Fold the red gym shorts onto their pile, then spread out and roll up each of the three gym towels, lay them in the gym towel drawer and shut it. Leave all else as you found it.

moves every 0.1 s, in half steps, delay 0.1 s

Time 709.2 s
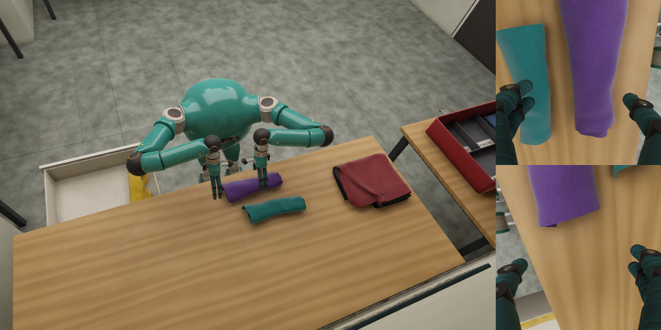C557 R491811420505597478524478406125t500428645i512570647m488571647e417769415 L540810434506597478475523594110t500564645i512437647m488437647e607770467

B497504536
B498503528
B499503520
B499502511
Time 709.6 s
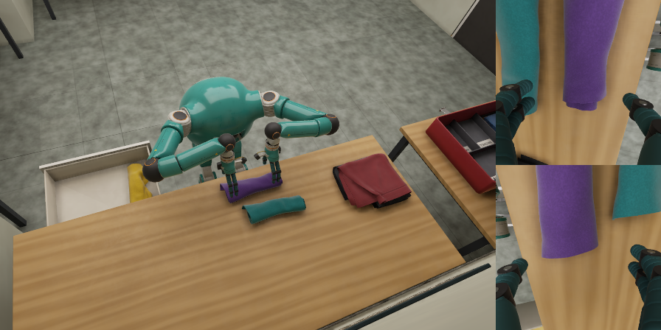C557 R505811423507597479535478409125t500428645i512570647m488571647e433769410 L552810443508597479465523591110t500564645i512437647m488437647e615770482

hold
hold
hold
hold
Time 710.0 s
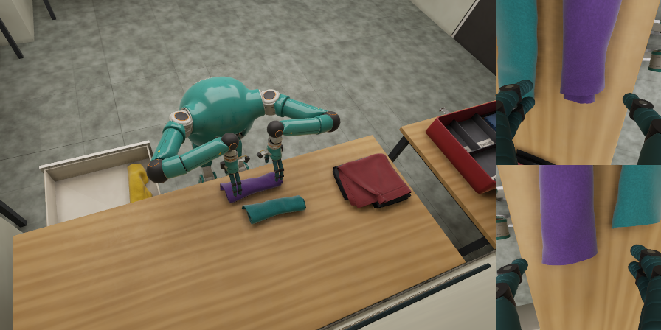C557 R507811424508597479537478410125t500428645i512570647m488571647e435769409 L554810444509597479463523590110t500564645i512437647m488437647e616770485

hold
hold
R504518499508502504500t500504500i500497500m500497500 L501516496508502504500t500497500i500502500m500503500
R508534497515502507500t500509503i500494502m500494502 L503532490517504507500t500495501i500501500m500502500
R509540497519502506500t500503500i500497500m500497500 L505540485520504508500t500491501i500504501m500504501
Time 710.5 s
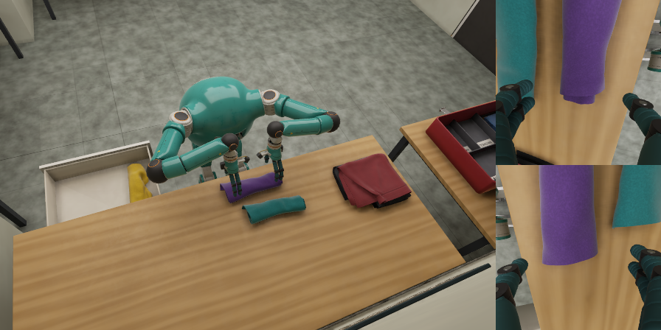C557 R507812424507598481536480409124t500429645i512570647m488570647e436770409 L554812444508598481463520591109t500564645i512437647m488438647e617771485

R508540497519502506500t500509503i500493502m500493502 L506538487517504507500t500499500i500500499m500501500
R504538499515502505500t500498499i500501499m500500499 L504536492512502504500t500498500i500503500m500503500
R502534499508500504500t500506501i500495501m500495501 L501534497510500503500t500496501i500505501m500505501
R500532500505500502500t500495498i500503499m500503499 L500532500507500502500t500502500i500501500m500499500
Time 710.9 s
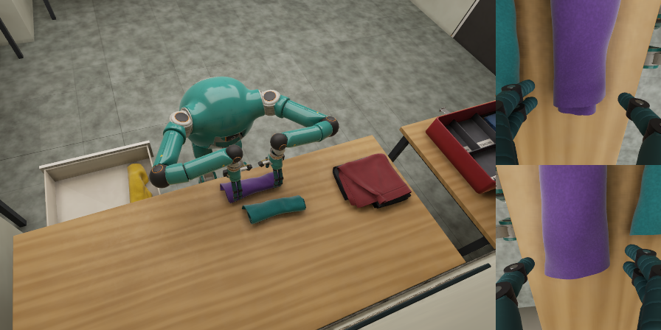C557 R509821424502600494536494407110t500437647i512564648m488564648e437776407 L555820442503600494465507593101t500559646i512440647m488441647e617777483

R500530500504500501500m500503499 L500532500505500502500i500499500
R500532500504500501500 L500532500505500502500m500497499
R499530498505500502500 L500530500505500502500
R500518500 L500518500
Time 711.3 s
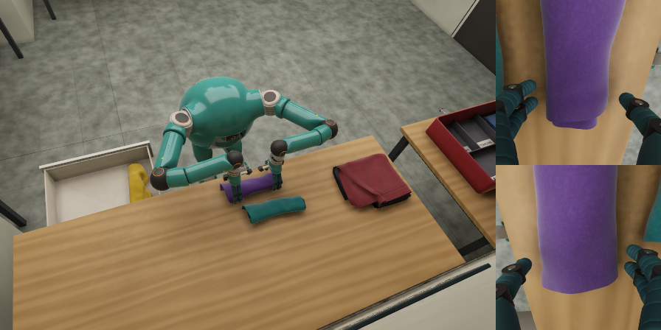C557 R509828424501600498536498407117t500432646i512566647m488566647e437781407 L555827442501600499465501594102t500560646i512441647m488441647e617781482

R500506500
hold
hold
Rt500506500i500497500m500496500 Lt500495500i500503500m500504500
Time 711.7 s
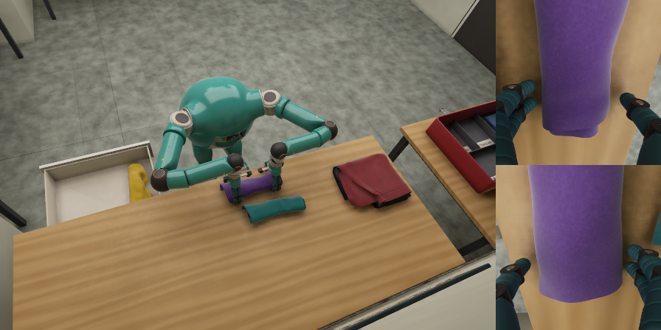C557 R509830424500600499536499407118t500432645i512567647m488567647e437782406 L555829442500600500465500594103t500561646i512440647m488440647e617782482

Rt500514500i500489500m500488500 Lt500487500i500511500m500512500
Lm500512500
Ri500490500m500489500 Li500511500m500512500
Rt500504500i500489500m500488500 Li500511500m500512500
Rt500503500i500489500m500488500 Lt500497500i500511500m500512500
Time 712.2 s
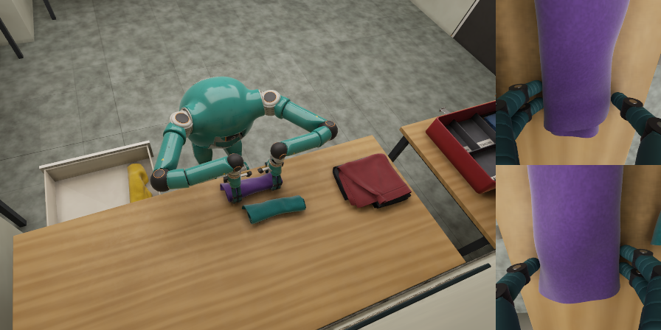C557 R509830424500600499536499407094t500445645i512556647m488555647e437782406 L555829442500600500465500594080t500549646i512451647m488452647e617782482

Rt500505500i500489500m500488500 Lt500496500i500511500m500512500
Rt500507500i500489500m500488500 Lt500493500i500512500m500512500
Rt500508500i500489500m500488500 Lt500492500i500512500m500512500
Rt500509500i500489500m500488500 Lt500491500i500512500m500511500
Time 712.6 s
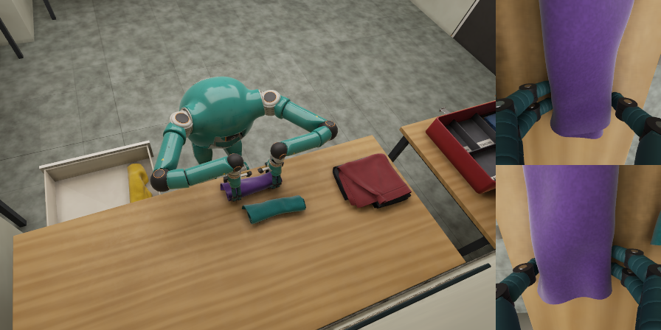C557 R509830424500600499536499407076t500450646i512544647m488542647e437782406 L555829442500600500465500594063t500545646i512463647m488465647e617782482

Rt500509500i500488500m500488500 Lt500489500i500506500m500505500
Rt500509500i500488500m500489500 Lt500488500i500506500m500504500
Rt500511500i500493500m500494500 Li500502500m500501500
Rt500512500i500494500m500495500 Lt500497499i500506499m500505499
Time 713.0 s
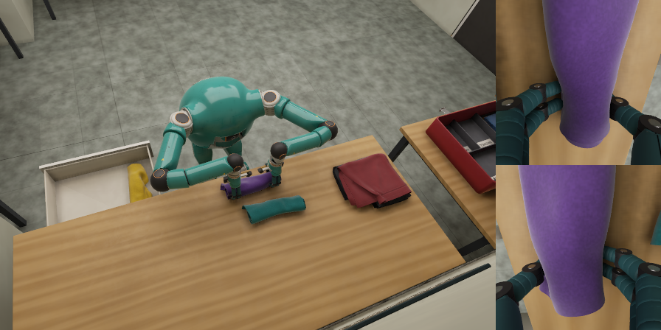C557 R509830424500600499536499407053t500459646i512531647m488529647e437782406 L555829442500600500465500594043t500533646i512473647m488474647e617782482

Rt500512500i500496500 Lt500494498i500510498m500509499
Rt500502499i500496499m500496499 Lt500492497i500511497m500511498
Rt500504498i500492498m500492498 Li500509498
Rt500507498i500489498m500489498 Lt500493498i500507498m500507498
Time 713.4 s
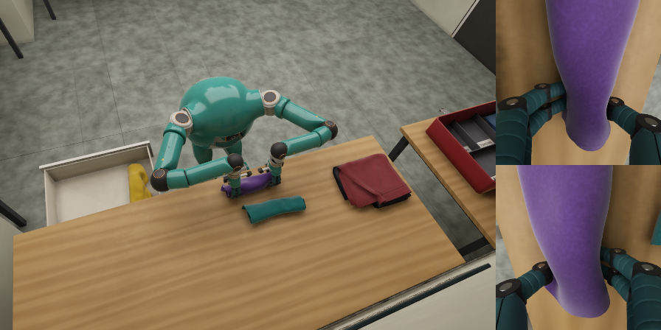C557 R509830424500600499536499407037t500471646i512526647m488525647e437782406 L555829442500600500465500594031t500528645i512480646m488480646e617782482

Lt500495499i500506499m500505499
Lt500497500i500504499m500504499
Rt500507499i500494499m500494499 Lt500499501i500502500m500502500
Rt500505499i500496499m500495499 Lt500500501
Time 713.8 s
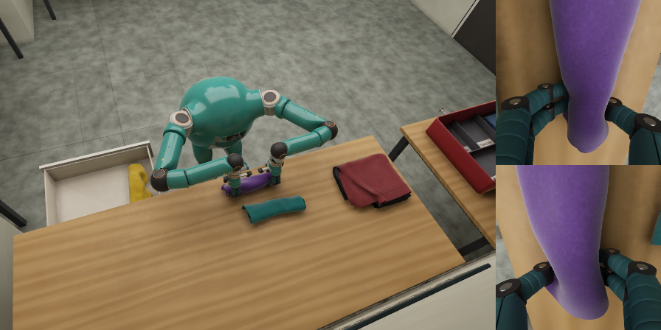C557 R509830424500600499536499407028t500473645i512518646m488518646e437782406 L555829442500600500465500594026t500526645i512482646m488483646e617782482

Rt500503500i500497500m500496500 Lm500501500
Ri500498500m500497500 Lt500499500i500502500
Rt500506499i500495499m500494499 Lt500495499i500505499m500504499
Rt500509498i500493498m500493498 Lt500492498i500507498m500506498
Rm500493498 Lm500507498
Rm500493498 Lt500493498i500507498
Rt500508498i500494498m500493498
Lt500494499
Lt500495499i500506499m500505499
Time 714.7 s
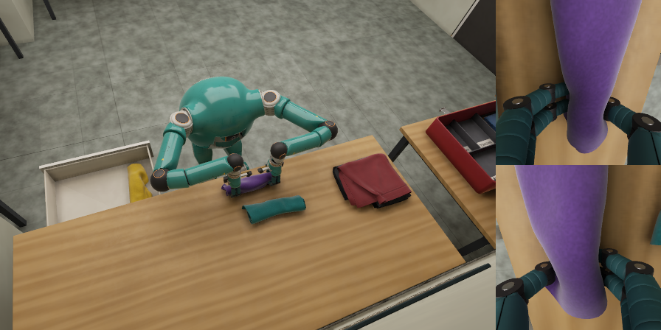C557 R509830424500600499536499407025t500474645i512516646m488516646e437782406 L555829442500600500465500594020t500523644i512485646m488486645e617782482

Rt500508498 Li500505499
R500500500 Lt500497499m500504499
R500490500 L501490502t500498500i500503499m500503499
R500478500497500499500 L501478502497500499500t500499501m500502500
R499472498497498497500t500508498i500494499m500494498 L502470499495498498500t500500501i500502500
R497470499497498497500 L500470500495498498500i500501500m500501500
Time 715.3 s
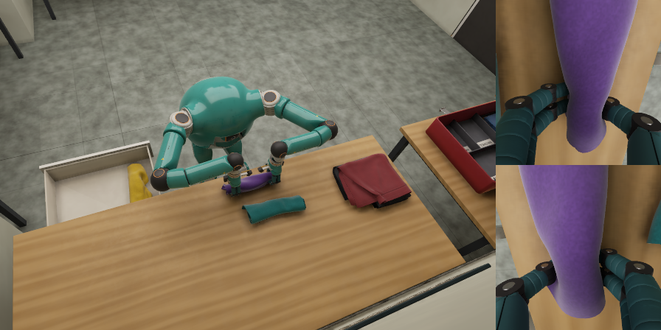C557 R509828424500600499536499407023t500475645i512515646m488515646e437781406 L555827442501600499465501594021t500523645i512485646m488486646e617781482

R494472496495500498500t500507498i500495499 L495470498495498498500m500502500
R489474493493500498500t500506499i500496499m500495499 L489472493493500498500
R484474491491500499500t500505499i500497499m500496499 L486472490492500496500
R484474491490500497500t500504499m500497499 L486474490492500496500t500499500
